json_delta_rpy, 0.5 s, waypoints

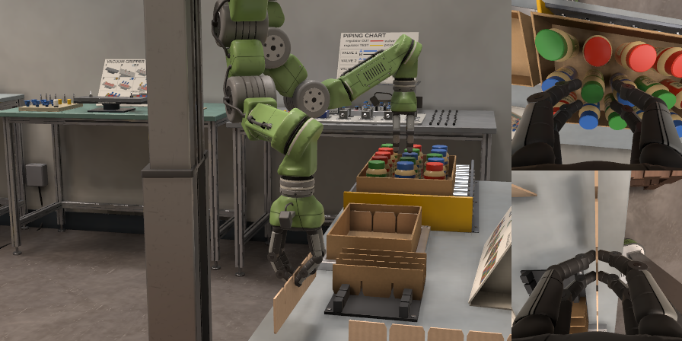R 160 -432 28, -1 0 -100, -98 21 0, 0, tips 18 -6 145, 18 7 145, -18 6 145, -18 -6 145. L 441 361 136, 0 0 -100, 11 99 0, 44, tips 18 30 147, 18 -30 147, -18 -30 147, -18 30 147. Base. Camera 174 -1771 474, -6 98 -19, 100 6 -1

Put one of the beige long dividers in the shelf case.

{"right": {"position": {"x": 131.3, "y": -55.7, "z": 30.6}, "rotation": {"roll": 0.2, "pitch": -0.3, "yaw": 0.0}, "thumb": {"thumb_x": 0.0, "thumb_y": 22.3, "thumb_z": -13.2}, "index": {"index_x": 0.0, "index_y": -30.9, "index_z": -19.8}, "middle": {"middle_x": 0.0, "middle_y": -30.6, "middle_z": -19.5}, "ring": {"ring_x": 0.0, "ring_y": 31.4, "ring_z": -19.5}}, "left": {"position": {"x": 0.4, "y": -1.2, "z": 0.3}, "rotation": {"roll": 0.1, "pitch": 0.0, "yaw": 0.0}, "thumb": {"thumb_x": 0.0, "thumb_y": 0.5, "thumb_z": -0.6}, "index": {"index_x": 0.0, "index_y": -0.4, "index_z": 0.1}, "middle": {"middle_x": 0.0, "middle_y": -0.3, "middle_z": 0.1}, "ring": {"ring_x": 0.0, "ring_y": 0.3, "ring_z": 0.1}}, "base": {"forward": 0.1, "left": 0.0, "turn_left": 0.0}}
